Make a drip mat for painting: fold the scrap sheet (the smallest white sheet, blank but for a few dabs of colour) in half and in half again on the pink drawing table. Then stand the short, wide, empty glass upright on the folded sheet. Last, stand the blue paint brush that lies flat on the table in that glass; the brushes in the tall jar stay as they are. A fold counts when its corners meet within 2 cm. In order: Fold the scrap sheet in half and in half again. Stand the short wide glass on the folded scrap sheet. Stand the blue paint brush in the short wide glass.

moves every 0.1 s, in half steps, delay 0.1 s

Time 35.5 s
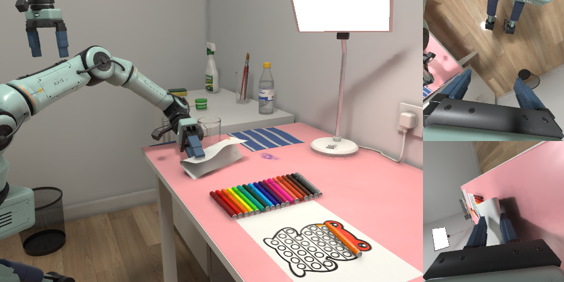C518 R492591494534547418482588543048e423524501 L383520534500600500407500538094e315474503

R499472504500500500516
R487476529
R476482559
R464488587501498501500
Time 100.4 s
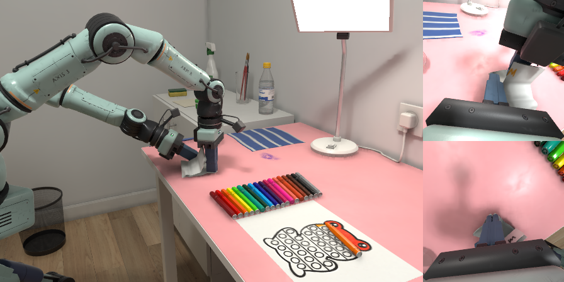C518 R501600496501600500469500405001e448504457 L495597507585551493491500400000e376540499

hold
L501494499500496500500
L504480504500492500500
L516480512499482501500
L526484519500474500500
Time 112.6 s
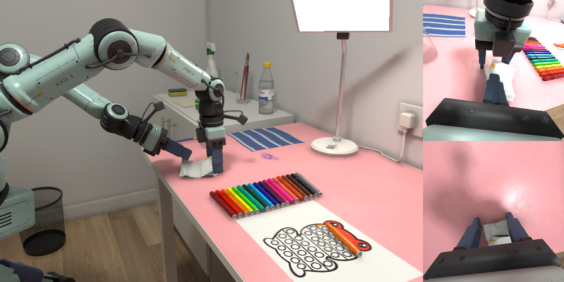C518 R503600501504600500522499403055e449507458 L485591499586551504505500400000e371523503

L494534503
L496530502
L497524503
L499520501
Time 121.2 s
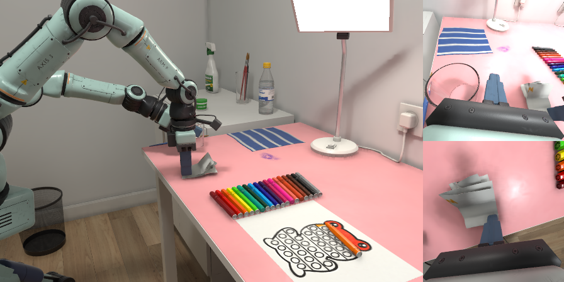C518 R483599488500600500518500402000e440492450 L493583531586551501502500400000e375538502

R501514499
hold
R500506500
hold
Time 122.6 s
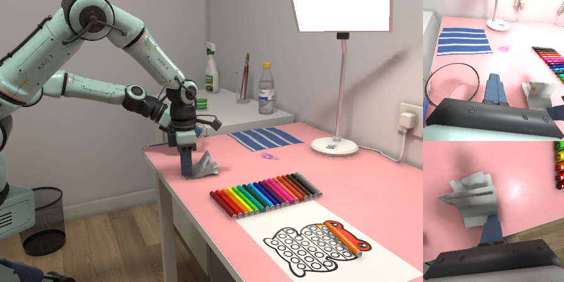C518 R483597488500600500518500402000e439490450 L493583531586551501502500400000e375538502

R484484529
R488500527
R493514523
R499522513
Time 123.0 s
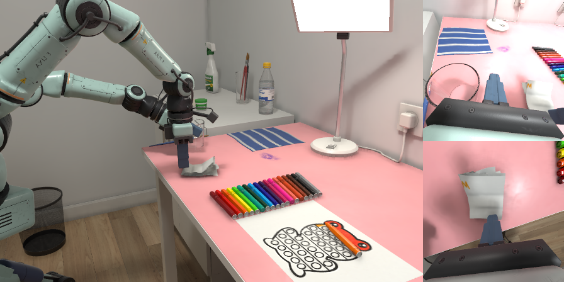C518 R481595492500600500518500402000e438490451 L493583531586551501502500400000e375538502

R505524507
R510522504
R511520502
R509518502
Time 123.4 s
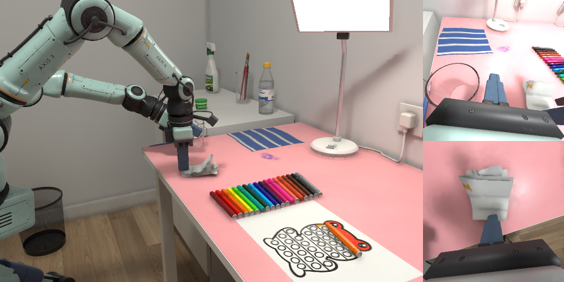C518 R481598493500600500518500402000e440492452 L493583531586551501502500400000e375538502

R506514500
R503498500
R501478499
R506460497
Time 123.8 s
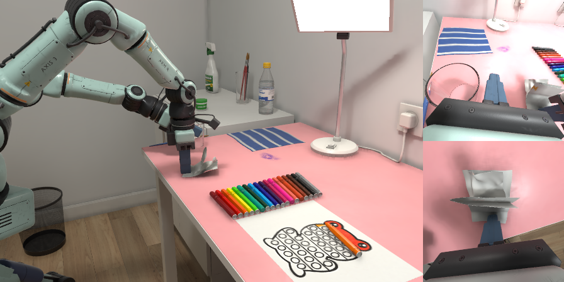C518 R482600493500600500518500402000e441493452 L493583531586551501502500400000e375538502

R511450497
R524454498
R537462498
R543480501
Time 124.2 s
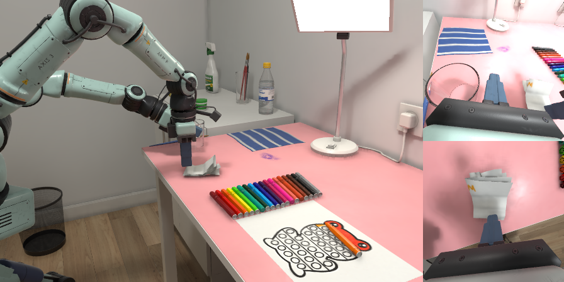C518 R484593493500600500518500402000e439491451 L493583531586551501502500400000e375538502

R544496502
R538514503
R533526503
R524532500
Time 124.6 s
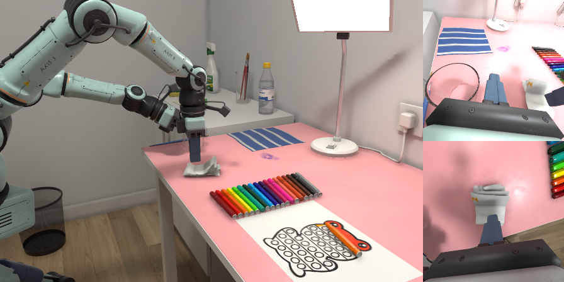C518 R491592493500600500518500402000e442495452 L493583531586551501502500400000e375538502

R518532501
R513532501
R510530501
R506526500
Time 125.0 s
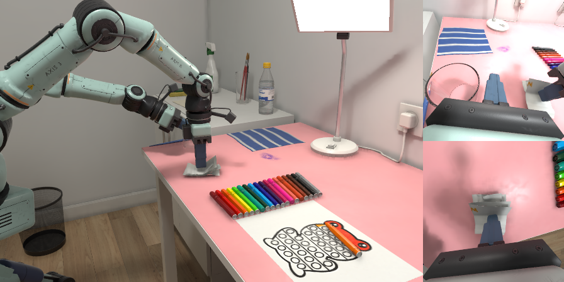C518 R494597493500600500518500402000e445498453 L493583531586551501502500400000e375538502

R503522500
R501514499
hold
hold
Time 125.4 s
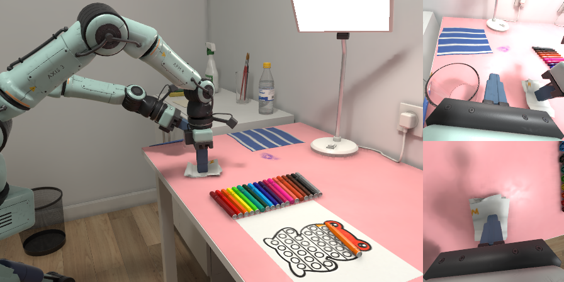C518 R494600493500600500518500402000e446500454 L493583531586551501502500400000e375538502

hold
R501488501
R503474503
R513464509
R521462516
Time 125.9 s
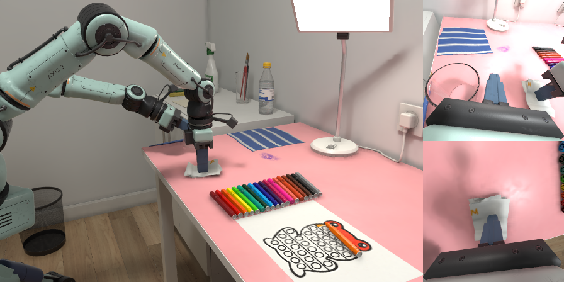C518 R495598493500600500518500402000e445499453 L493583531586551501502500400000e375538502

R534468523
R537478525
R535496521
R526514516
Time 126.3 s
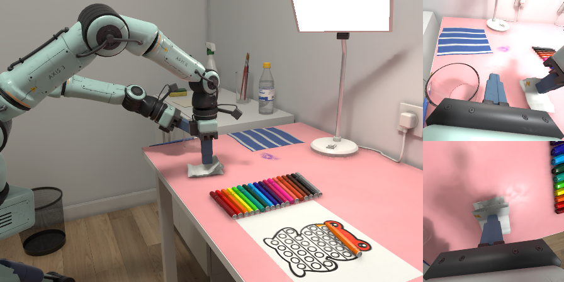C518 R499593497500600500518500402000e447502455 L493583531586551501502500400000e375538502

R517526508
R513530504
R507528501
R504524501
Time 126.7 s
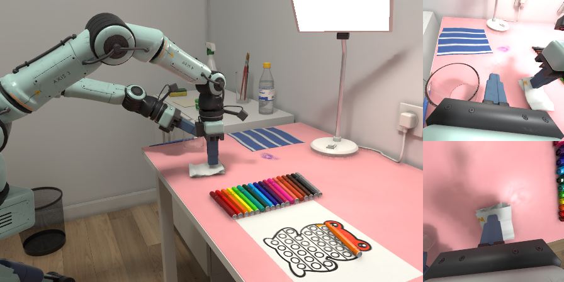C518 R502597498500600500518500402000e449506457 L493583531586551501502500400000e375538502

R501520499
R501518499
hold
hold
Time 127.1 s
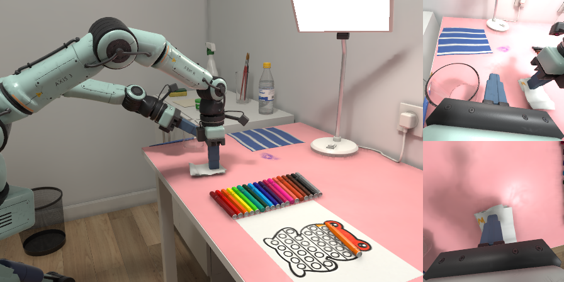C518 R503600498500600500518500402000e450507457 L493583531586551501502500400000e375538502

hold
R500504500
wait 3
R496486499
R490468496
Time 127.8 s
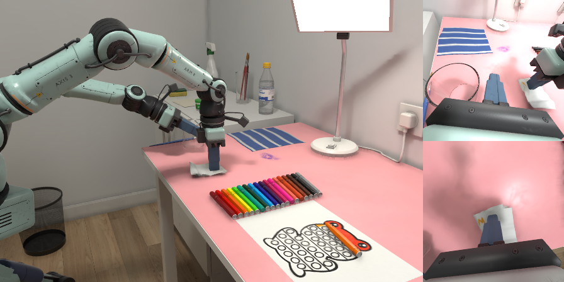C518 R503600498500600500518500402000e450507457 L493583531586551501502500400000e375538502

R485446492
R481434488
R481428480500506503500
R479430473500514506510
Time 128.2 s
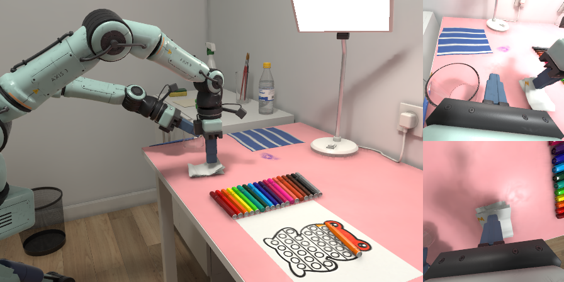C518 R500591496500600500517500402000e446501455 L493583531586551501502500400000e375538502

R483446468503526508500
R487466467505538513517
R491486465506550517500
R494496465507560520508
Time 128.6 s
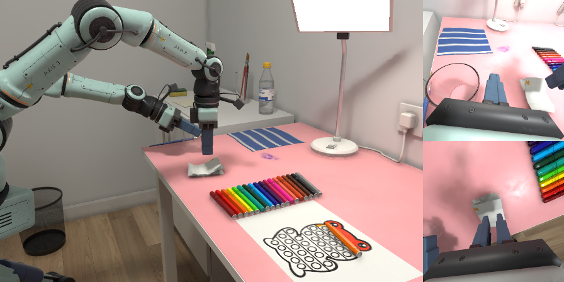C518 R498584491495600503500503400017e444496451 L493583531586551501502500400000e375538502

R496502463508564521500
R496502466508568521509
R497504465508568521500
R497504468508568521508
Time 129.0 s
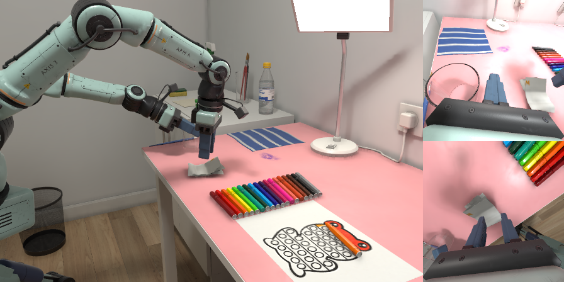C518 R497584486486599510465505406034e445496448 L493583531586551501502500400000e375538502

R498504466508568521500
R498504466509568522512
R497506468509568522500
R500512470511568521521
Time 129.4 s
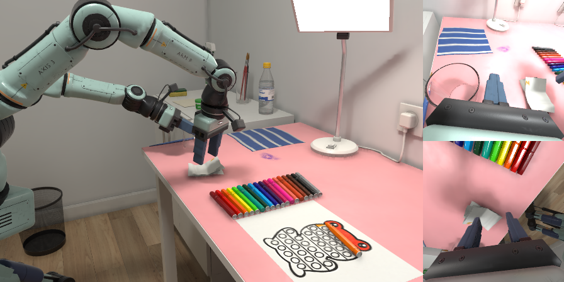C518 R497585481481596521433503426054e445496444 L493583531586551501502500400000e375538502

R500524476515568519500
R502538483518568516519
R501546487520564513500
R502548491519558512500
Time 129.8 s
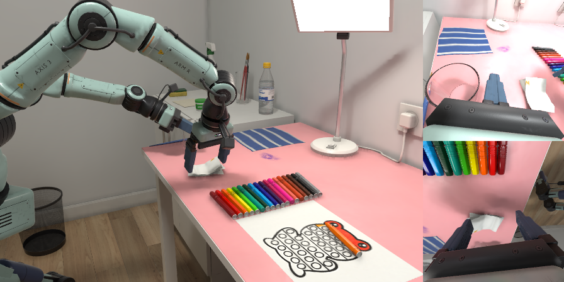C518 R497590478482591536411501455094e446496440 L493583531586551501502500400000e375538502

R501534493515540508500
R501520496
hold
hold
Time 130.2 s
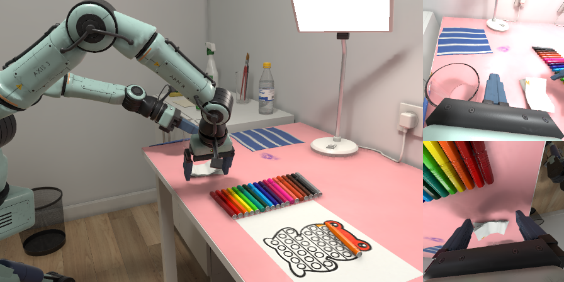C518 R497594477486588545404500471094e447497437 L493583531586551501502500400000e375538502

hold
R500500500500500500500
L497498500
L484486494
L468468487
L451450480
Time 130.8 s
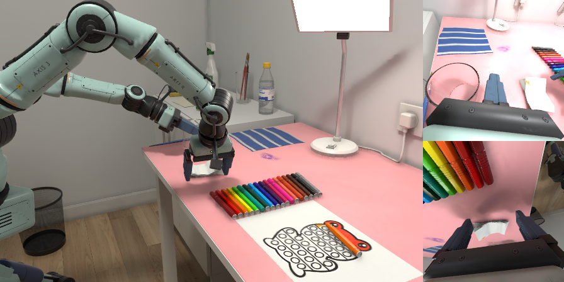C518 R497594477486588545404500471094e447497437 L492582531586551501502500400000e373533503

R499496501500502500500 L436442472501502501500
R502476504500506500500 L424434468504508504500
R502450507500512500500 L409430469507514507500
R505420510501518499500 L398428475513526509500e411388532
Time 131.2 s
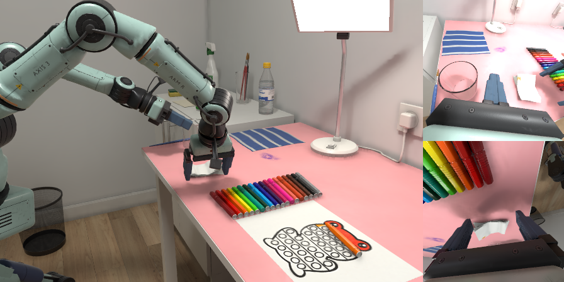C518 R497593477487588545404500473094e445495437 L482573527586552501500501400000e363513509

R505402515501526499500 L387430481519536515500e408394524
R500394533503534500500 L375430489525546517500e407402515
R495400553503540500500 L367432492529554521500e408406503
R484424580503546500500 L360432496532558524500e411416494
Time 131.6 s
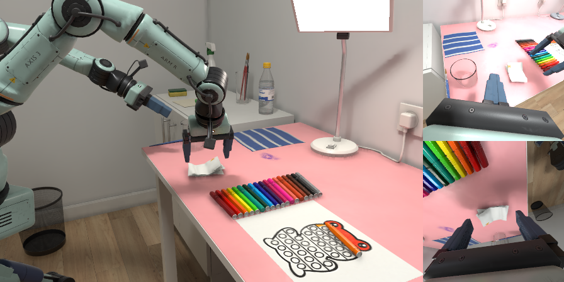C518 R498578480494588547401501486094e437486439 L465561524581558491481511402000e349497512

R474450606503550500500 L360434499534560525500
R466478623503552500500 L364436500532560527500
R462492631503552500500 L369440504532560527500
R461500632503552500500 L377442507532562527500
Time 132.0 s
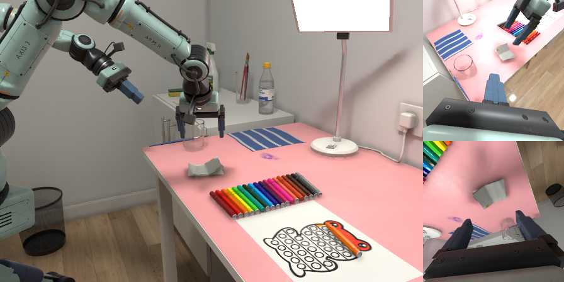C518 R494571496507588548401501513094e430481442 L444551524569569479451523416000e336486510

R461504632503552500500 L382446511534562525500
R461504632504550498500 L387448513534560525500
R462504631504550498500 L392452515534560525500
R462504631504550498500 L399452516534558525500
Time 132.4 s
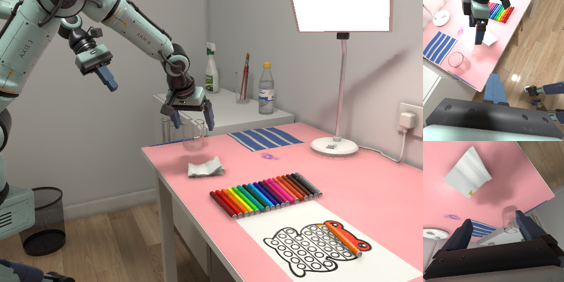C518 R488571516520587545408501539094e429481448 L426542525551581473424528442000e329481509

R462504628506548500500 L400454517534558525500
R464502616504544498500 L402454519534558525500
R469500599504538498500 L402454521534558525500
R478498569504528498500 L402452521534560525500
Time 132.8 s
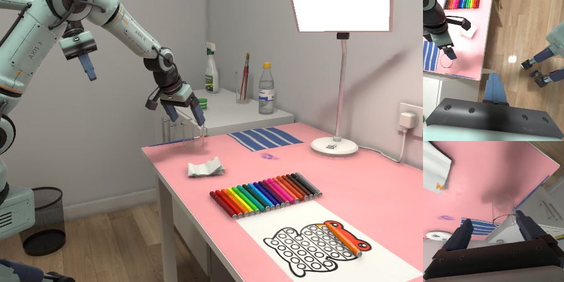C518 R482572535531586540420500560094e426483461 L411535527532591476407526473000e325479507

R488498540 L402450521534560525500
L402450521534560525500
R499500504500502500500 L402448521534560525500
L406450523532556524500
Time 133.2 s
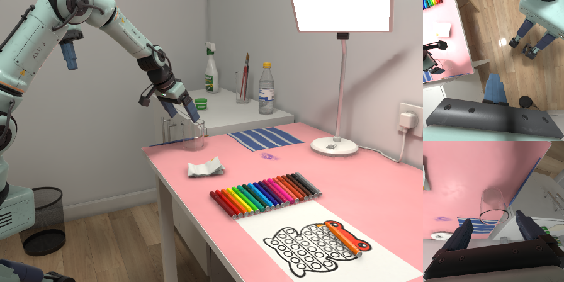C518 R480572542535585538426500568094e425484465 L396527530514598485402515508000e321476504

L416454521529552521500
L437468516522538517500
hold
L485492502506510505500
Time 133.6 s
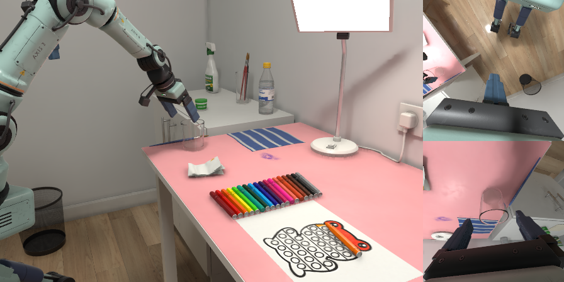C518 R480572542535586538426500568094e425484465 L384521533501600498406502535000e316474502

hold
hold
L500500500
R500502500
R507516507
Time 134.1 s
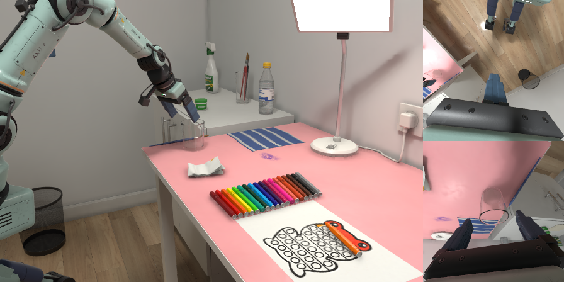C518 R480572542535586538426500568094e425484465 L382520533500600500407500538000e316474502

R513536515
R522556523
R527570530
R530574530
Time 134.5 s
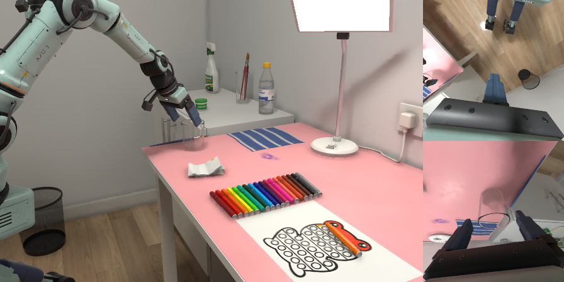C518 R483579545535586538426500568094e427488470 L383520533500600500407500538000e316474502

R527570530
R525562526
R519550523
R513534515
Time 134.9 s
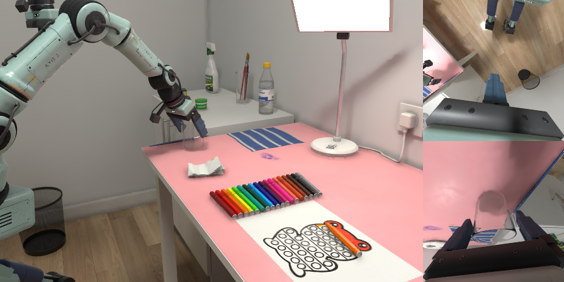C518 R487589549535586538426500568094e431496476 L383520533500600500407500538000e316474502

hold
R503508503
hold
hold
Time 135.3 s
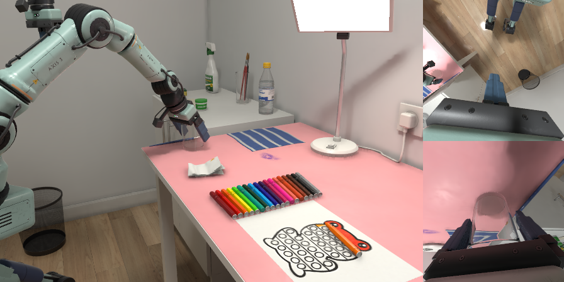C518 R488591550535586538426500568094e432498478 L383520533500600500407500538000e316474502

R501500499500500500476
hold
hold
hold
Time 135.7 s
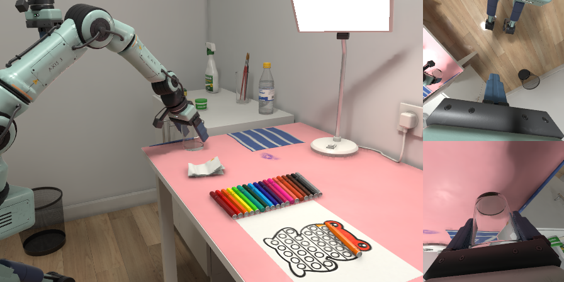C518 R488591550535586538426500568082e432498477 L383520533500600500407500538000e316474502

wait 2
R501474499
R502452491500504500500
R507434466500512500500
R510436433500520500500
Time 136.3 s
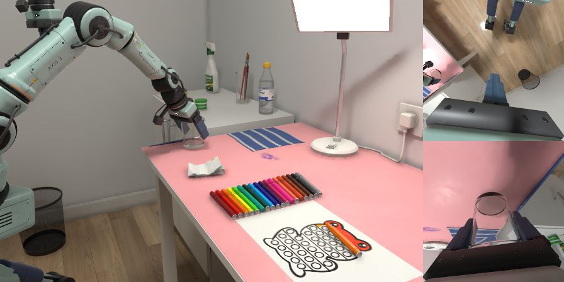C518 R488586549536586537428500569082e431495475 L383520534500600500407500538000e316474502

R517452402500530500500
R520470380500534500500
R521482370500538500500
R521488367500540500500
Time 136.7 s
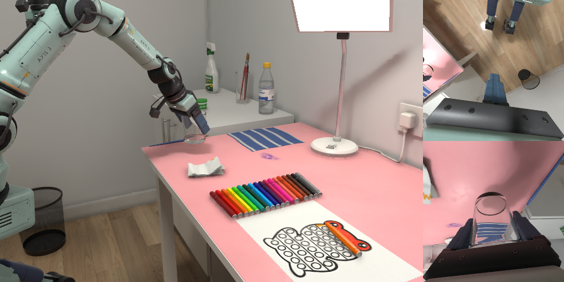C518 R491580532541586531440500580082e427487468 L383520534500600500407500538000e316474502

R520492369500538497500
R515496370501538496500
R513498373501536493500
R510502376502534491500
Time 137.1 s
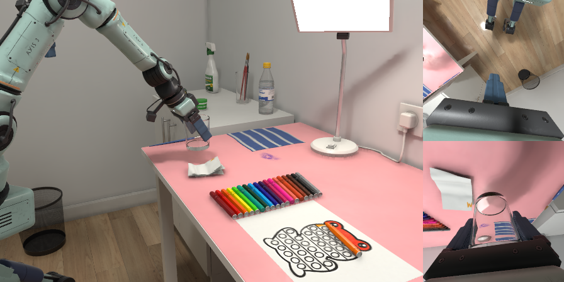C518 R494579512549584522457501590082e422481462 L383520533500600500407500538000e316474502

R508514391502530491500
R506528411502526491500
R504540442
R506546470
